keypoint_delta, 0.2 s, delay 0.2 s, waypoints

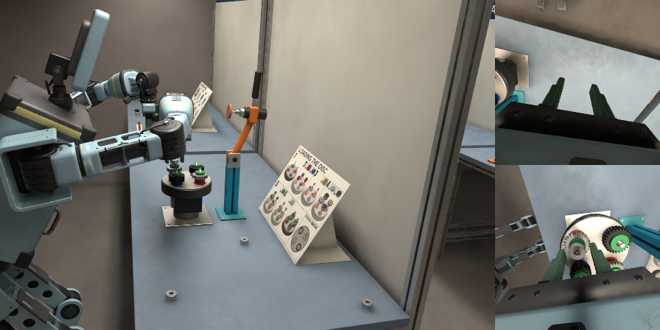R -237 503 1501, 0 100 0, 93 0 37, 45. L -380 464 1729, 1 100 0, -27 1 96, 48. Base. Camera 719, 2 32 95, 100 -6 0

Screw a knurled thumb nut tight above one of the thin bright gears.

R500500501509500504491500495 L500500500
